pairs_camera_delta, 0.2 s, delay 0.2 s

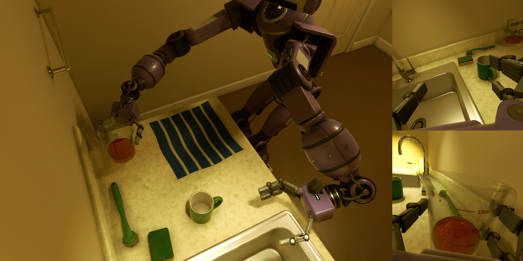R -279 44 1006, -4 84 -54, -100 0 8, 117. L 202 243 772, -93 36 11, -23 -77 60, 128. Camera 932, 0 -61 -79

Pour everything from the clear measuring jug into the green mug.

R: position x=+49 y=+19 z=-52 rotation rx=+0.1 ry=+6.9 rz=+8.8 grip=-10 | L: position x=+0 y=+0 z=+0
